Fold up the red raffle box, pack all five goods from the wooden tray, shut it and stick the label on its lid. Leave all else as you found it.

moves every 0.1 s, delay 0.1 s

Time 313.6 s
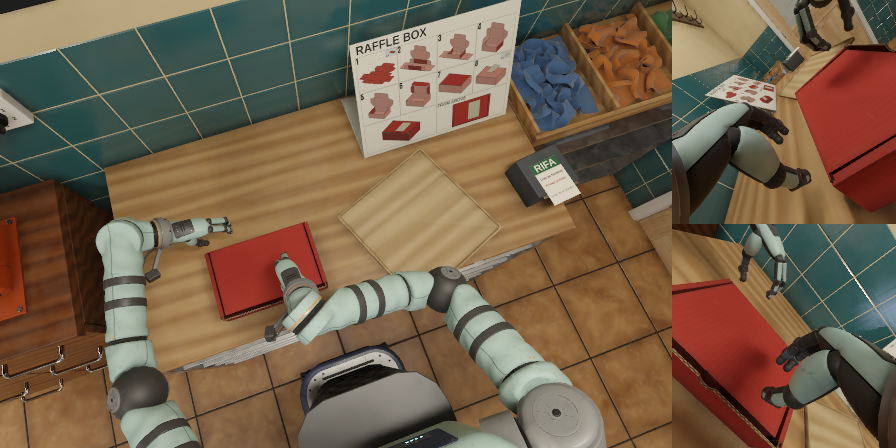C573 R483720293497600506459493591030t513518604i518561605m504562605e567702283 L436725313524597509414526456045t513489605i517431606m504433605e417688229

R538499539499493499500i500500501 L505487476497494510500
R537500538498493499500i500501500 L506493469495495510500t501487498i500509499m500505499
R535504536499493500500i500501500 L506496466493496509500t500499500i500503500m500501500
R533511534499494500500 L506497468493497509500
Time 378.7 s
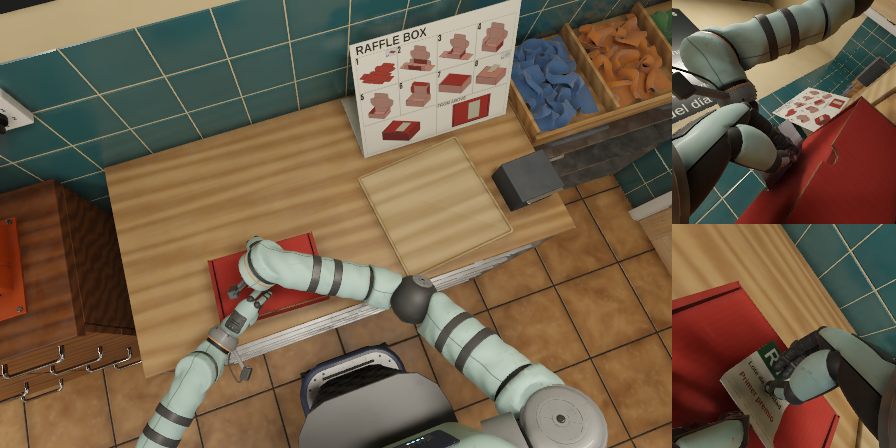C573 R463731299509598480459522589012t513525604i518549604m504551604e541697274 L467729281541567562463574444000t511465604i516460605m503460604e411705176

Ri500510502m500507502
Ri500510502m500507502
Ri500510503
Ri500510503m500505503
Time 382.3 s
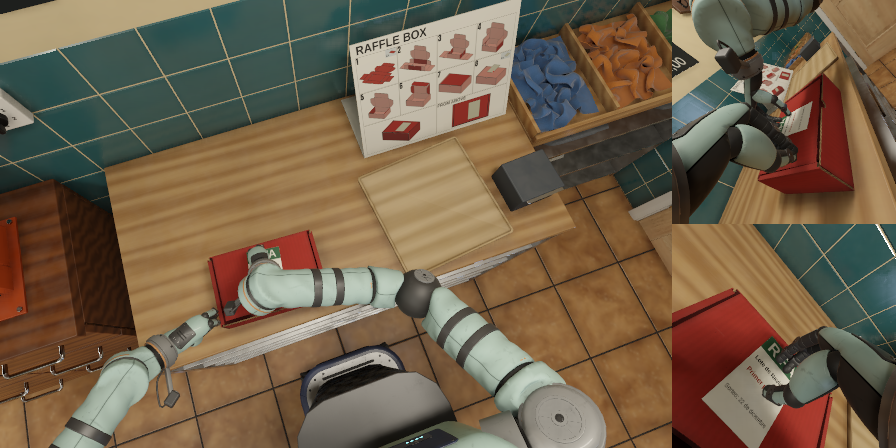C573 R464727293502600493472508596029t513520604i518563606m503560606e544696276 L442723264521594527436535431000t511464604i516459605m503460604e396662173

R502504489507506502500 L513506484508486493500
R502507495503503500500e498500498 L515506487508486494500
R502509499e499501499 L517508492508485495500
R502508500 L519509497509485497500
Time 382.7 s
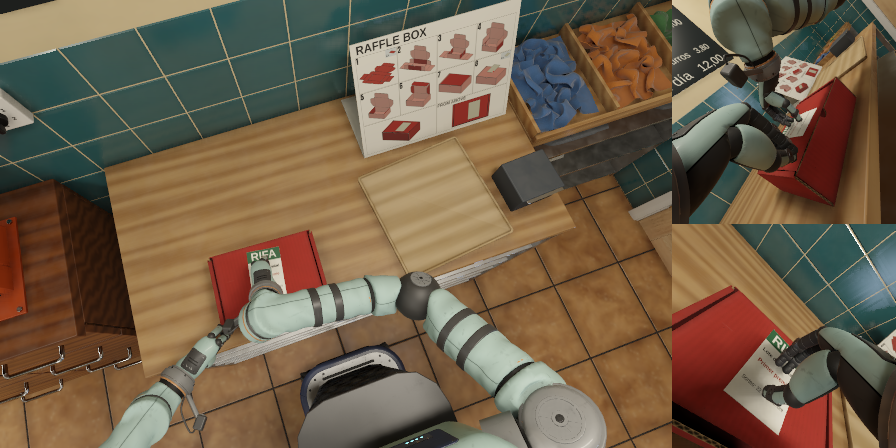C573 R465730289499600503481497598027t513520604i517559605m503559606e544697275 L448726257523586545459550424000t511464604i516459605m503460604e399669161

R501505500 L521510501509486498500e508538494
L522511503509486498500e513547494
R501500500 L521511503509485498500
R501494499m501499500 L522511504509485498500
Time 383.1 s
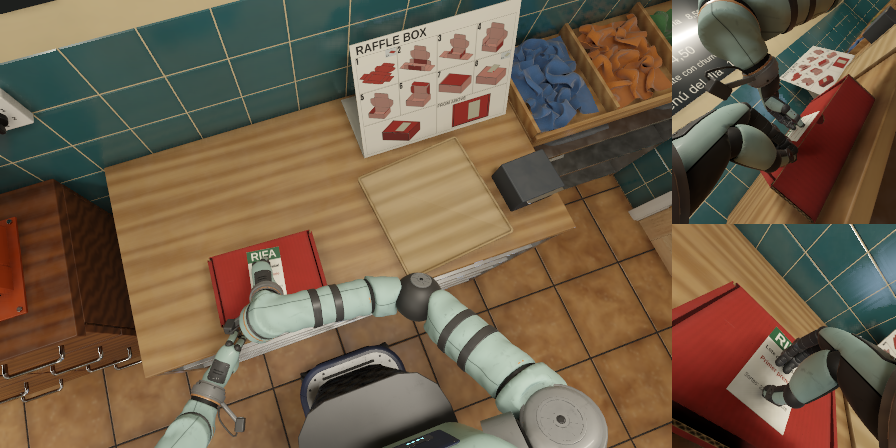C573 R465731289499600503481497598027t513520604i517559605m503559605e543697275 L457731258514578561479562425000t511464604i516459605m503460604e405688159

R494490498e493490501 L522511504509485498500
R483490496e483485496 L523510503509485498500
R484496495e483488494 L522510505508486499500
R493504497e493496496 L522512509507489499500
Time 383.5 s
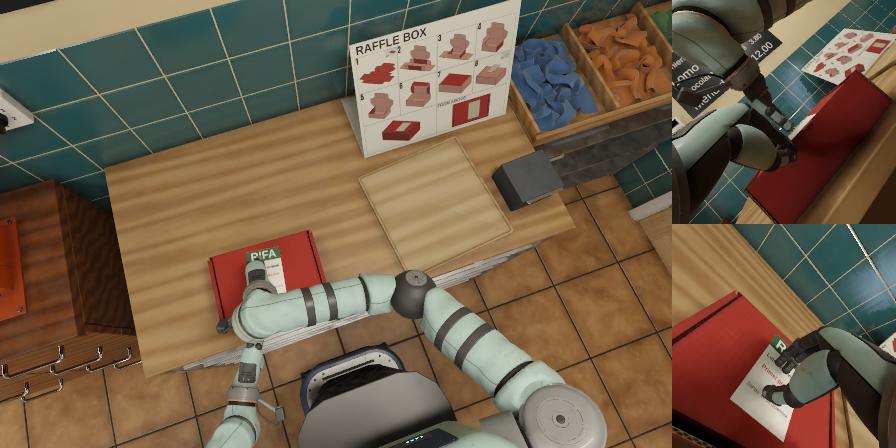C573 R461728289500600502481498598026t513520604i517559605m504559605e540693275 L464736260502570571496571430000t511464604i516459605m503460604e417707155

R500508499m499500500e499501498 L520511513505493499500
R502508500e501502500 L515509515502497500500
R502506500e501502500 L509506511
R501504500 L504501505
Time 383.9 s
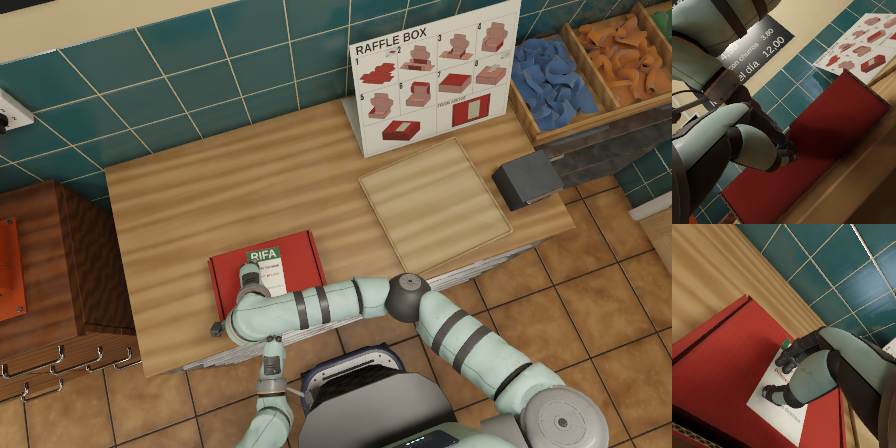C573 R459731288499600503481497598026t513520604i517559605m503558605e538692274 L472741266494564576505577436000t511464604i516459605m503460604e433722157

R501500500m500501500 L501499501
R501494500e500490506
R499490512e499485508
R496490529e498491503
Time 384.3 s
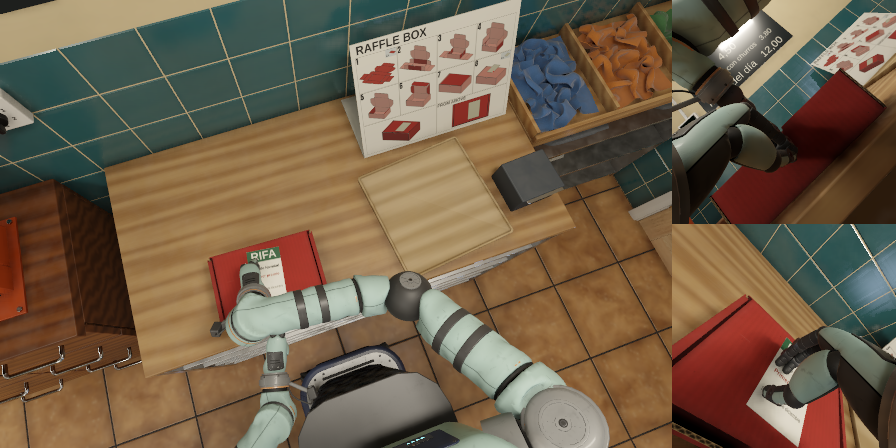C573 R459730288500600503481497598026t513520604i517559605m503559605e538690275 L473741267494565576505576436000t511464604i516459605m503460604e434723158

R497496527
R500504511
R501507501
R501507499
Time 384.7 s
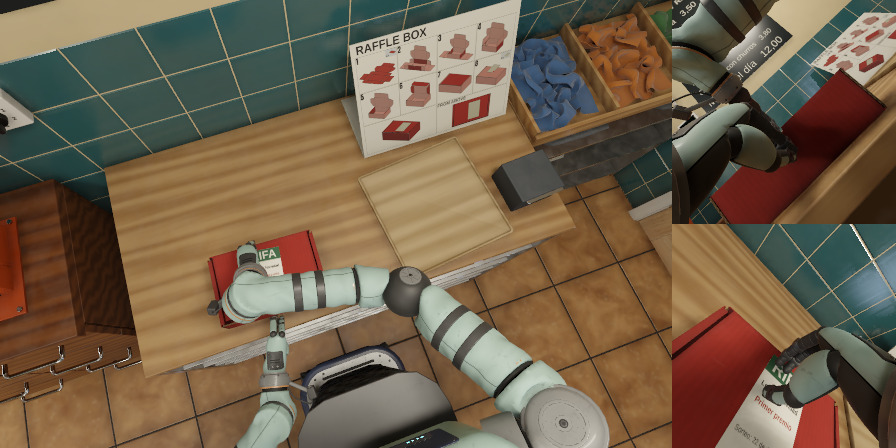C573 R457730298500600502481498598027t513520604i517559605m503559605e537689275 L473741267494565576505576436000t511464604i516459605m503460604e434722158

R501504499
R501504499
R501500500i501499500
R501494500
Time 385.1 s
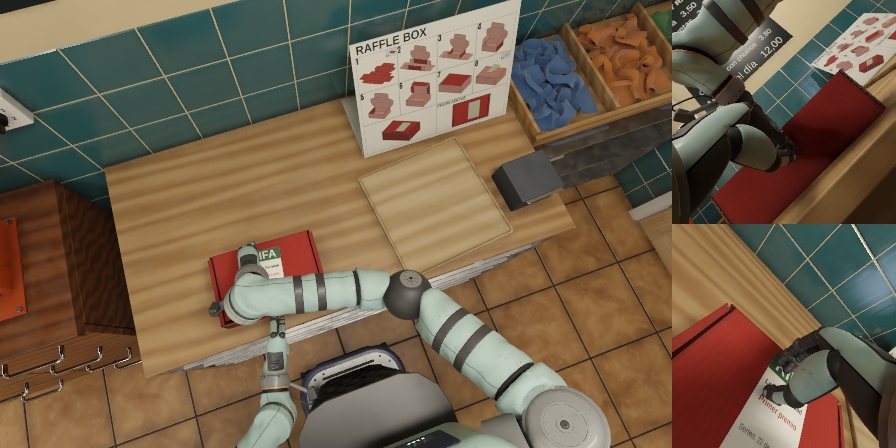C573 R457731297499600503481497598026t513520604i517559605m503559605e537690275 L473741267494564576505576436000t511464604i516459605m503460604e434722158

R515490503e514504509
R538490506e534516517 L501498499
R539497506e534520511
R521505503e516517499
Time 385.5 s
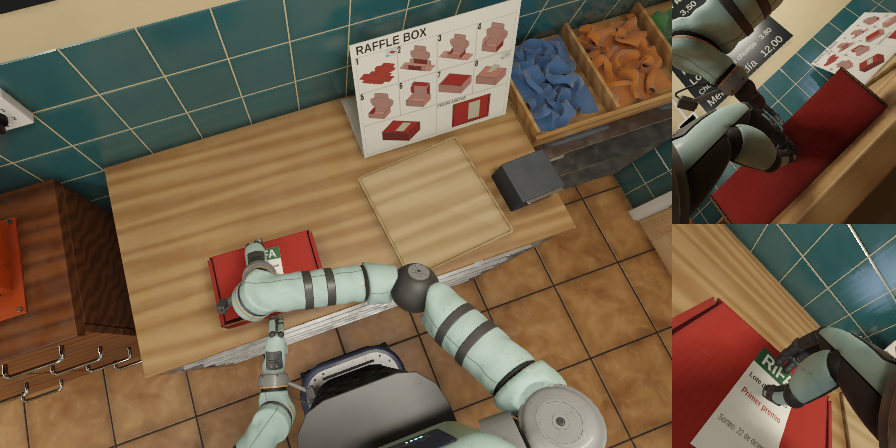C573 R464728299499600503481497598026t513520604i518559605m503559605e544692279 L472741267495565576505576436000t511464604i516459605m503460604e433722158

R505508500
R499508499
R500505499
Ri500501500
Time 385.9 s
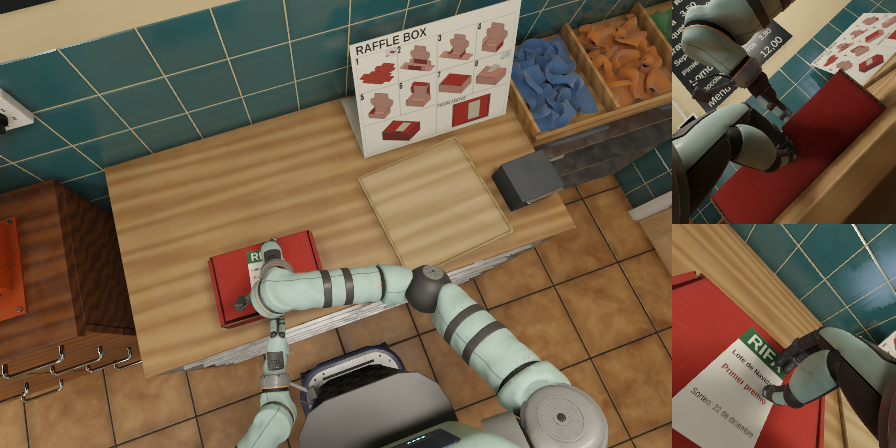C573 R469731300499600503481497598026t512520604i518558605m503559605e548697278 L473741267494565576505576436000t511464604i516459605m503460604e433722158

R502500500
R501494500
R504491489m500499500
R508491470
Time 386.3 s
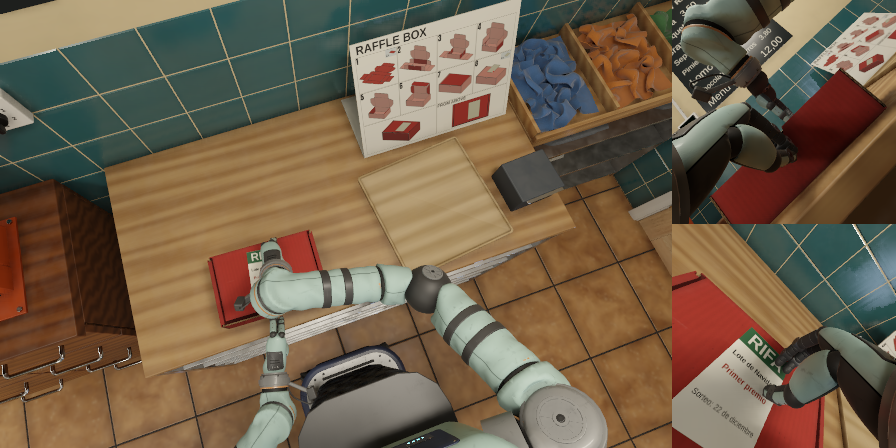C573 R469730300500600502481497598026t513520604i518559605m503559605e548697278 L473741267494565576505576436000t511464604i516459605m503460604e433722158

R508496470
R504503485
R501508496
R501509500m500501500
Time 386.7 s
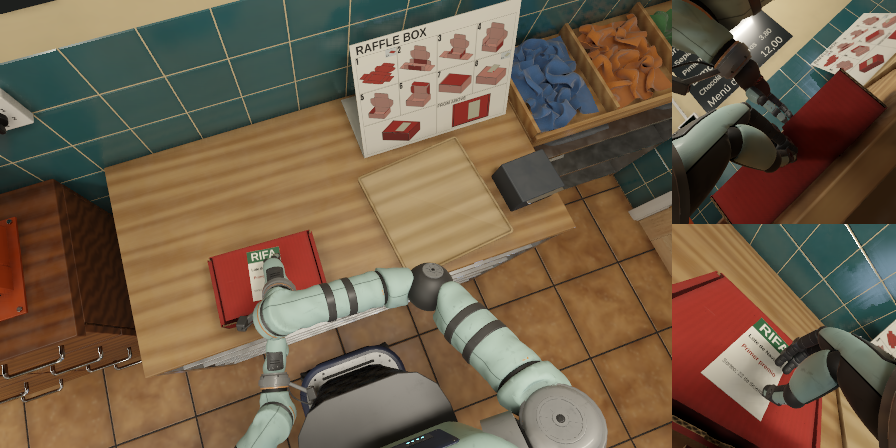C573 R471729290499600503481497598026t513520604i518559605m503558605e549697279 L473741267494565576505576436000t511464604i516459605m503460604e433722158

R501506500
hold
R501499500
R501493501
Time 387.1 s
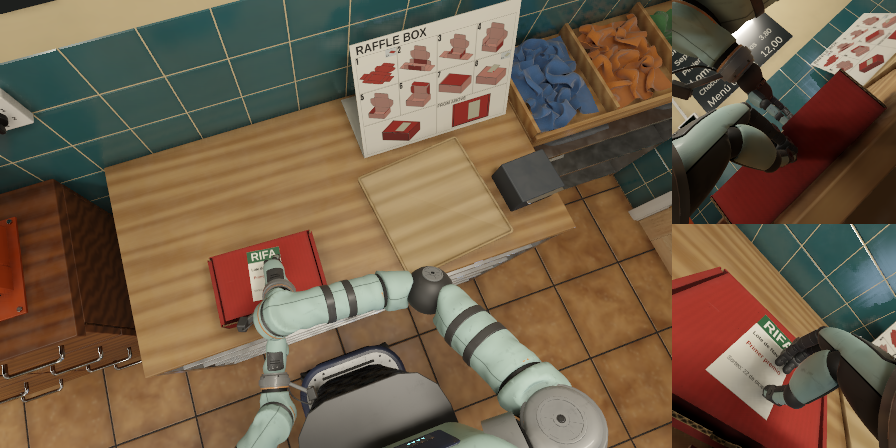C573 R471731290499600503481497598026t513520604i518559605m503559605e549698278 L473741267494564576505576436000t511464604i516459605m503460604e433722158

R506484507
R514476516
R514480516
R507491507
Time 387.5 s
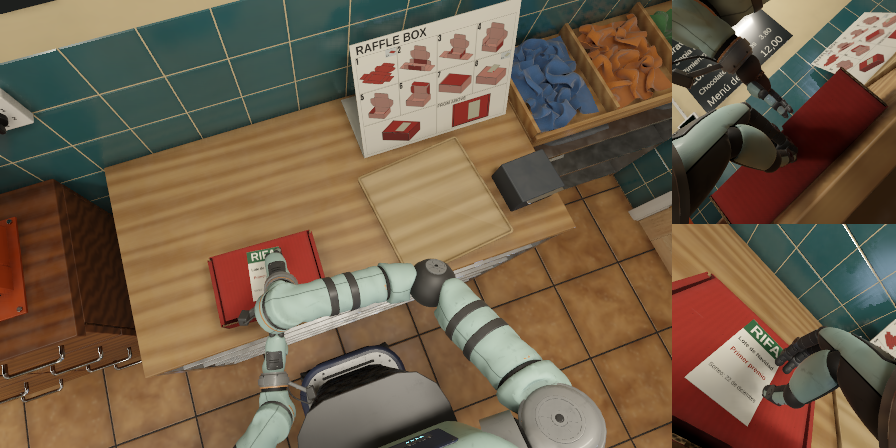C573 R474724295499600503481497598027t513520604i518559605m503559605e552694283 L472741267494565576505576436000t511464604i516459605m503460604e433722158

R502497501
hold
hold
hold
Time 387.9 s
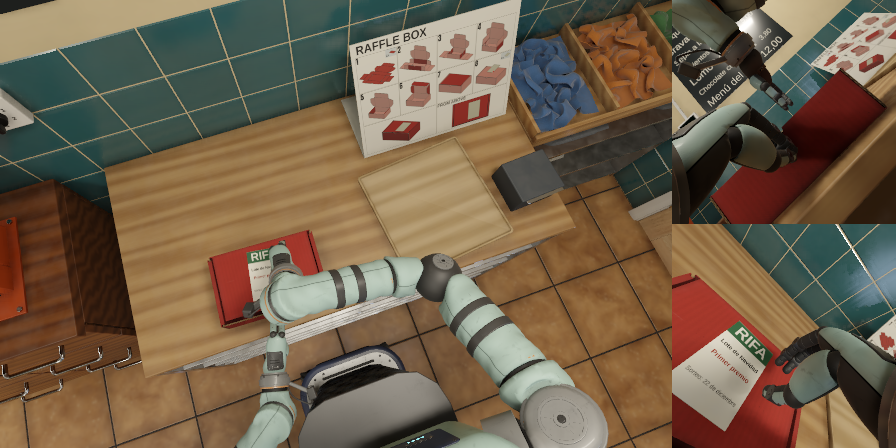C573 R475723296500600502481497598027t513520604i518559605m503559605e553694283 L472741267494565576505576436000t511464604i516459605m503460604e433722158

R484506503 L501498502
R468513507 L500498505
R472515505 L498499505
R484513502e488501490 L499499504
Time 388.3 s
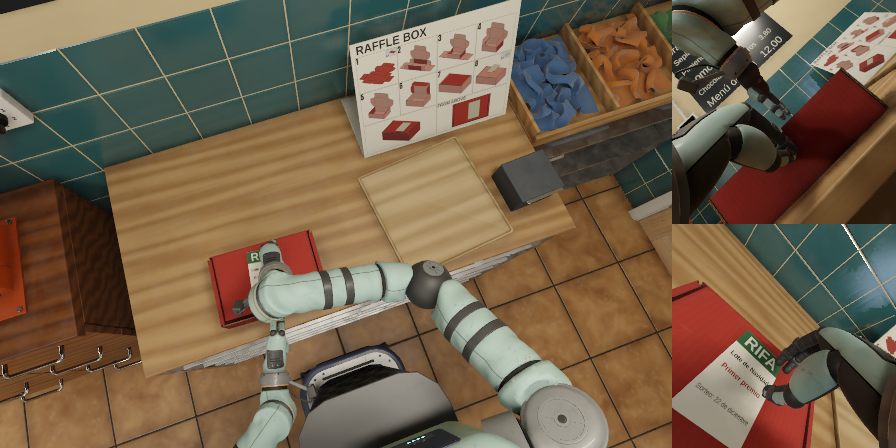C573 R468727298500600502481498598027t513520604i518559605m503559605e546695278 L472741268494565576505576436000t511464604i516459605m503460604e433723159

R494510501
R500507500
hold
hold
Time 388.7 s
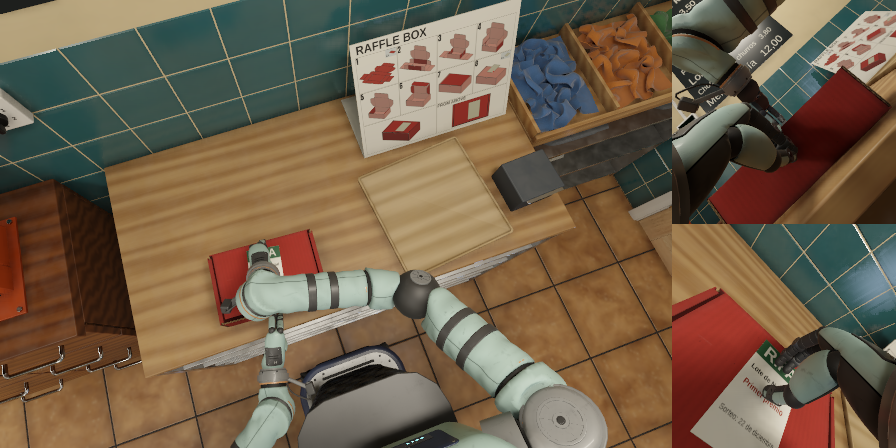C573 R463731299500600503481497598026t513520604i518559605m503559605e543695276 L472741269494564576505576436000t511464604i516459605m503461604e433723160

R502504498
R502504496
R503504495i499498501m500499501
R503504494t500503500i499497500m500499500
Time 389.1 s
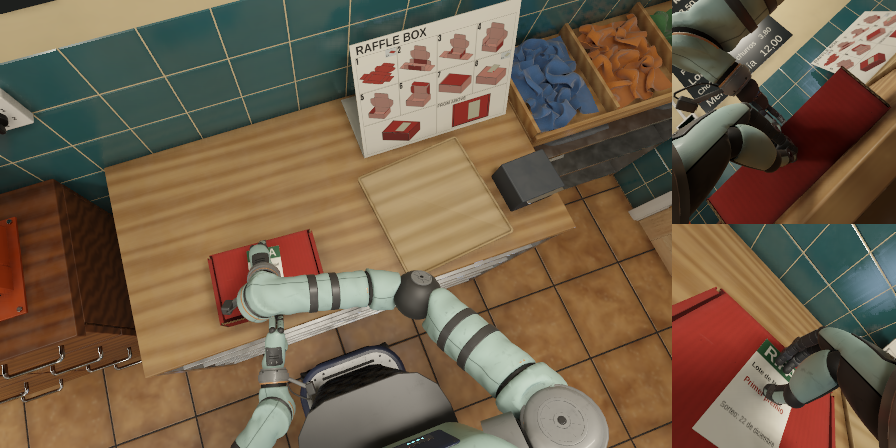C573 R463731298499600503481497598026t513522604i518561605m503559605e543696276 L472741269494565576505576436000t511464604i516459605m503461604e433723160

R503504494t501508498i499492499m500497499
R503504495t501512497i500488497m500496498
R503504497t500506498i500490498m500497499
Rt499492502i500497500m500502501
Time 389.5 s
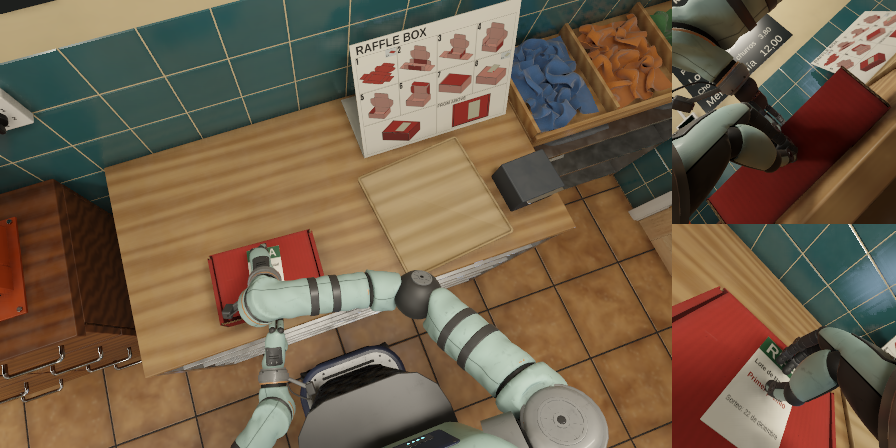C573 R463731296499600504481496598019t514528603i518562605m503557604e543696276 L472741269494565576505576436000t511464604i516459605m503461604e433723160

R502503498i500501501
hold
Rt500492501i500501501m500503501
Rt500492501i500501501
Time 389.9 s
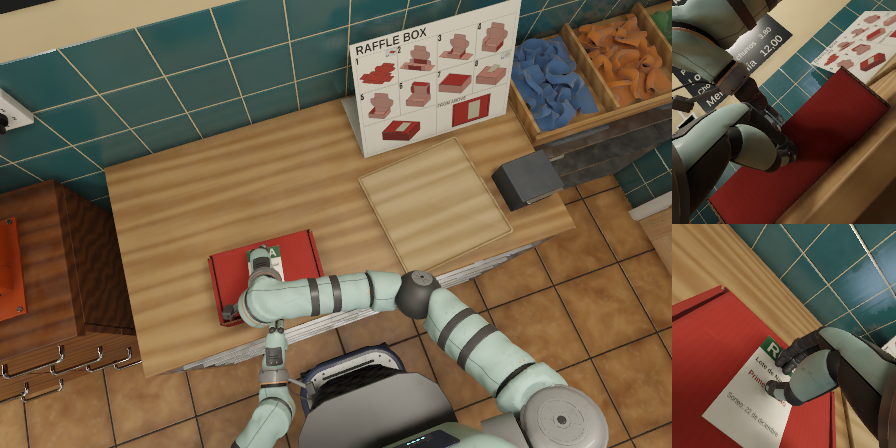C573 R463731296499600503481496598020t513525604i518558605m503557605e543696276 L472741269494565576505576436000t511464604i516459605m503461604e433723160

R502502500t500499501i500499501m500498501
R500494506498499499500t500503500i500496500m500495500
R497486514497498499500i500495500
R492486529497497499500t500505500i500494500m500494500e493485504
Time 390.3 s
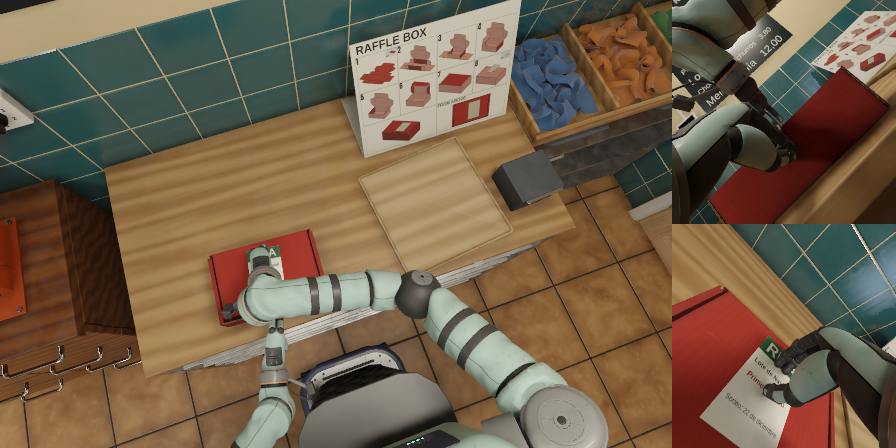C573 R463729298500600501480499598019t513523604i518556606m503555605e542694276 L472741269494565576505576436000t511464604i516459605m503461604e433723160

R489492543496495499500i500495500m500495500e487485499
R488499546495495500500t500503500i500494500m500495500e481489490
R490506539496496500500t500504500i500494500m500494500e478489485
R496515521498497500500t500504500i500494500m500495500e485496487
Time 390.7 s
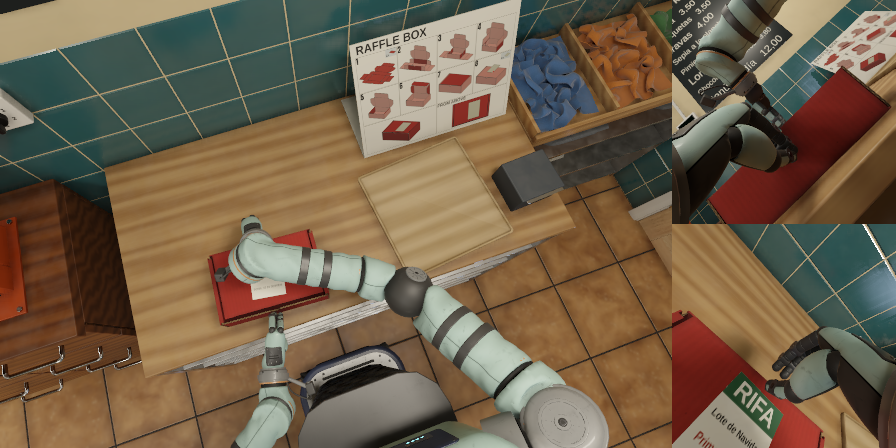C573 R458727314502600495475505597010t513527604i518550606m503550605e537689275 L472741269494565576505576436000t511464604i516459605m503461604e433723160

R500519504t500504500i500494500m500494500
R503513496t500504500i500495499m500495499
R504503493t499504500
R504499492t499504500m500498500
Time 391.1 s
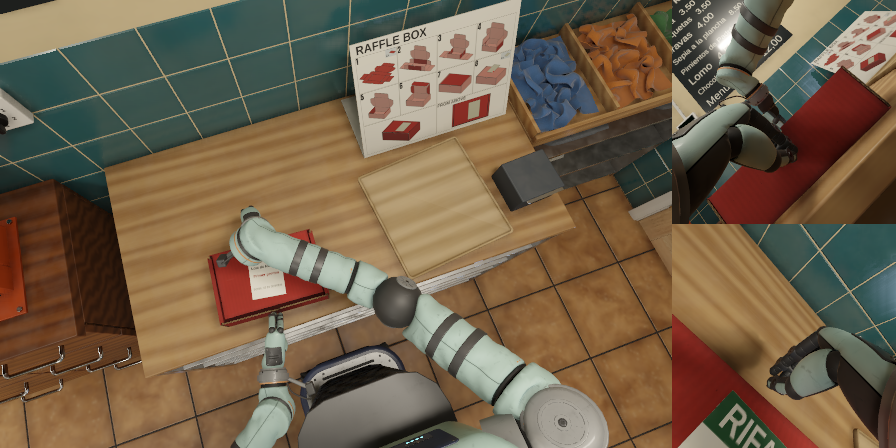C573 R457734318502600493472508596000t513531604i518544606m503543605e533689271 L472741269494565576505576436000t511464604i516459605m503461604e433723160

R503498492t500505500e506503503
R503499492t501513495i499492497m500496498e505502504
R503498493t503525487i498482492m501491495
R503498494t505534478i497475486m501488492
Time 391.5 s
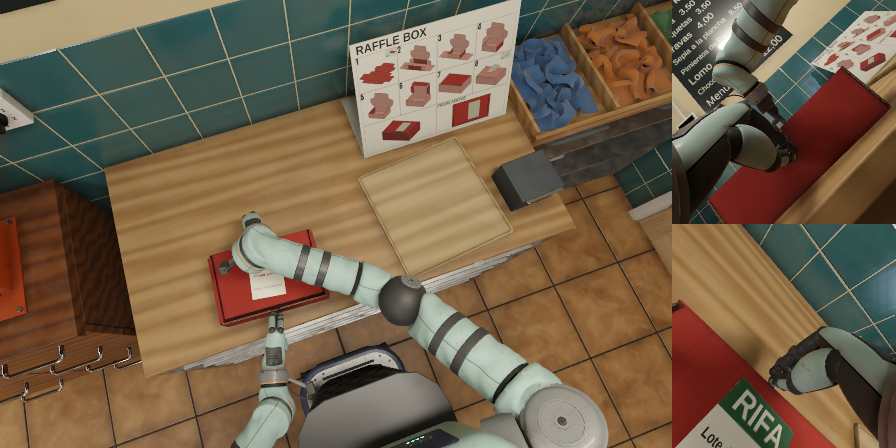C573 R458734315502600493472507596000t512536604i518542605m503541605e536692272 L472741269494565576505576436000t511464604i516459605m503461604e433723160

Rt506531480
R502499498m500490494
Rt506528482
Ri497480488
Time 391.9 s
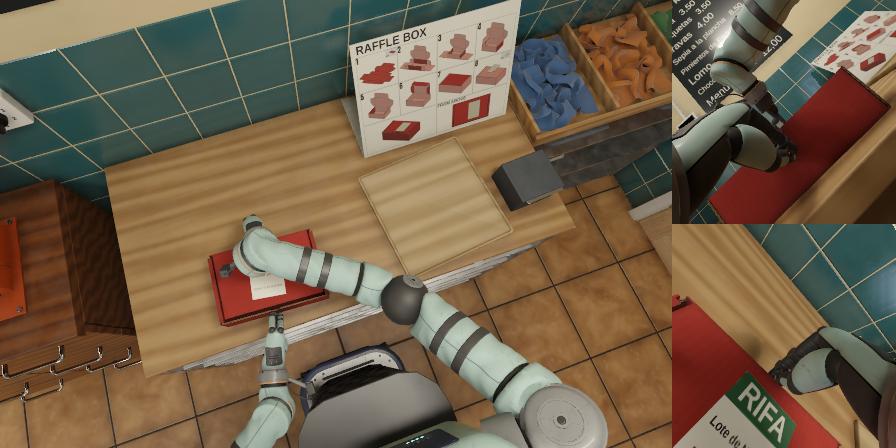C573 R459734314502600493472507596000t511540602i518538604m504540604e537693273 L472741269494565576505576436000t511464604i516459605m503461604e433723160

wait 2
R502498498
R502498496t504519490i498487493m500493497
R502498495
R503498495t504518491i498487493m500494496
R503499496t505522487i498483491m501492495
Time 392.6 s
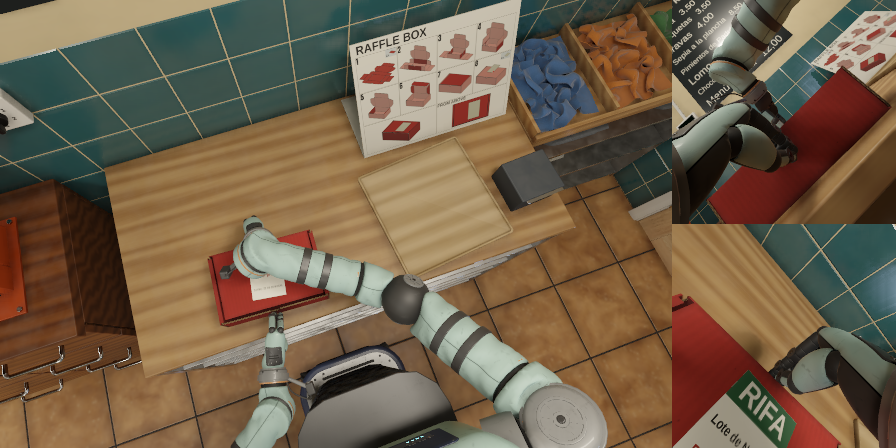C573 R459734313502600493472507596000t511541602i518539604m503540605e537693273 L472741269494565576505576436000t511464604i516459605m503461604e433723160

R502499497
Rt506527482i497477486m502488493
Rt506527482i497479487m499489493
Ri497478486m499487493
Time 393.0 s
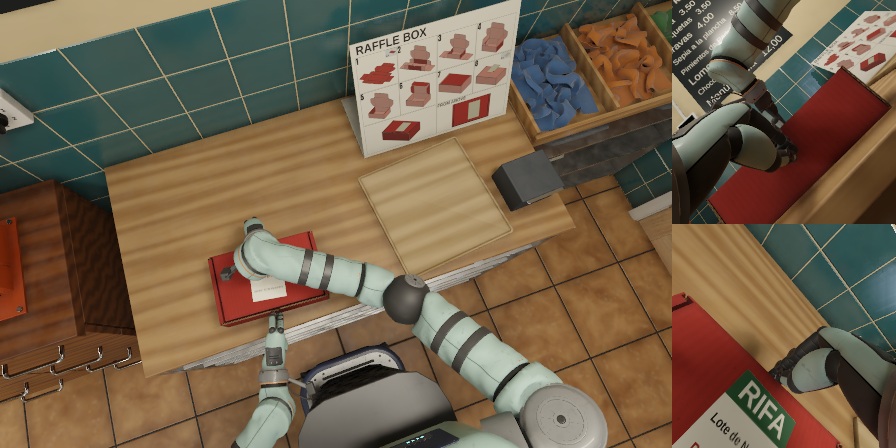C573 R459734312502600493472507596000t512541602i518539604m506541604e538694273 L472741269494565576505576436000t511464604i516459605m503461604e433723160

R502499497i497479487
R502499497
R501500497
R501498499
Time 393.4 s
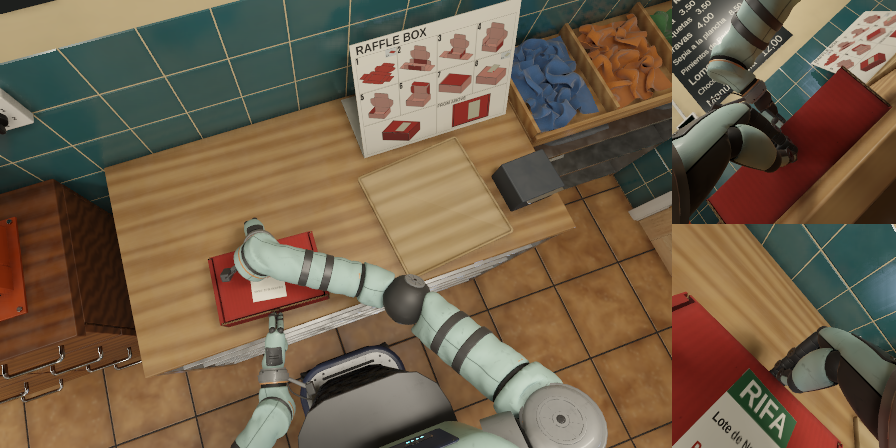C573 R459734312502600493472507596000t512543602i518539604m503539604e538694273 L472741269494565576505576436000t511464604i516459605m503461604e433723160

R499492505
R497486511 Le503501499
R498489509t504519490i498486492m501494496 Le514505492
Le525509485
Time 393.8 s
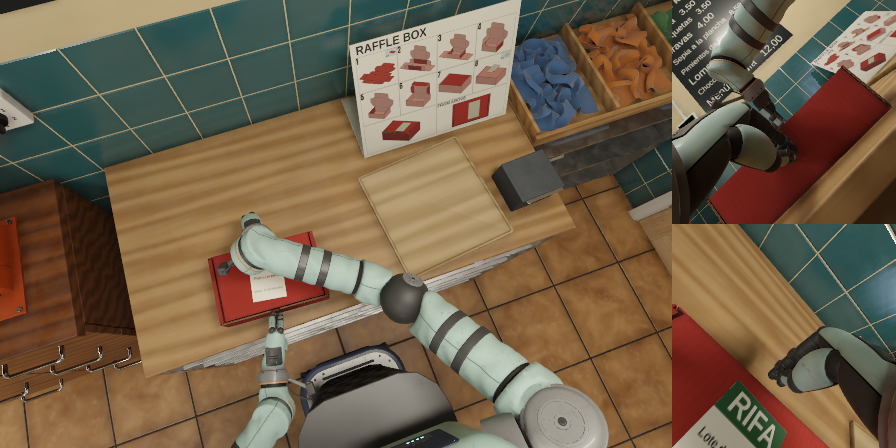C573 R458731315502600493472507596000t512542602i518538604m503539604e536691273 L472741269494565576505576436000t511464604i516459605m503461604e434723160

Rt505521487i498484491m500493495 Le531510484
R506486500501499500500t506528481i497480488m499490494 L501495493e519503484
R511468501501499501500 L500489483498502500500e499492483
R523464501502498501500 L492482480494505500500e467478489
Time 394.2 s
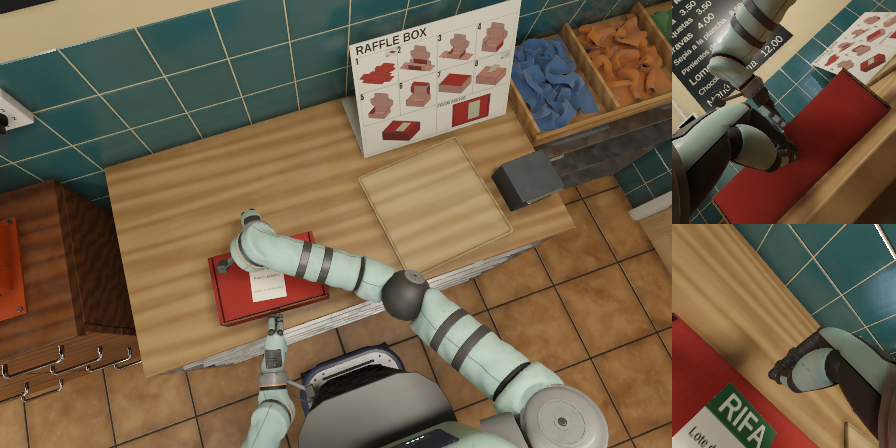C573 R459726315502600494471506596000t512542602i518538604m505540604e537690274 L472740267495565576504576435000t511464604i516459605m503461604e444726153

R537473499504496501500t506527482 L480473482491509500500
R539484498503496501500t505525484i497482489 L478473487490509501500
R530491498502497501500t505524484m500491495 L484480492492507501500
R523493498502498500500 L488485494495505500500
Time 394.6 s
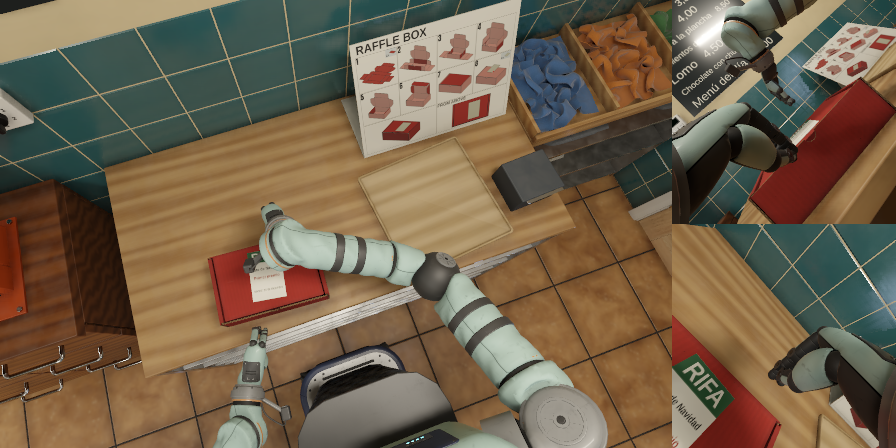C573 R474716315499600500466500594000t512542602i518538604m504540604e554693284 L464730260504575566495566425000t511464604i516459605m503461604e418706153

R521493498501498500500t506526482i497481488m500490494 L489486495495504500500e481475500
R520493498501498501500t506527482m500490494 L489488495494504501500e509500483
R515495498 L492491496497503501500e523515477
L497494498e514510488
